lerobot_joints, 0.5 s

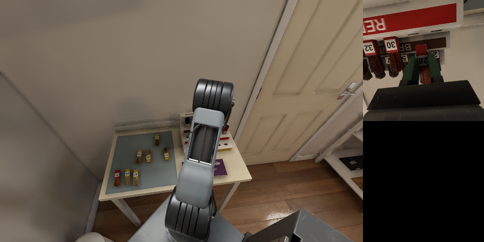R joints 64 36 137 152 58 1, 317 -365 137, 70 -56 -44, 60 80 -4, 23. Torso joints 592. Base. Head -48 44. Camera -5 106 783, 48 -53 -70, -74 -67 0
{"j1.pos": 64.4, "j2.pos": 35.7, "j3.pos": 137.2, "j4.pos": 152.2, "j5.pos": 57.6, "j6.pos": 1.2, "grip.pos": 24, "t1.pos": 591.8, "forward.pos": 0.0, "left.pos": 0.0, "turn_left.pos": 0.0, "pan.pos": -47.9, "tilt.pos": 44.3}

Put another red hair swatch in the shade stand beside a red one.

{"j1.pos": 65.3, "j2.pos": 39.5, "j3.pos": 134.6, "j4.pos": 153.5, "j5.pos": 59.4, "j6.pos": 3.1, "grip.pos": 15, "t1.pos": 591.8, "forward.pos": 0.1, "left.pos": 0.0, "turn_left.pos": 0.0, "pan.pos": -47.9, "tilt.pos": 44.3}
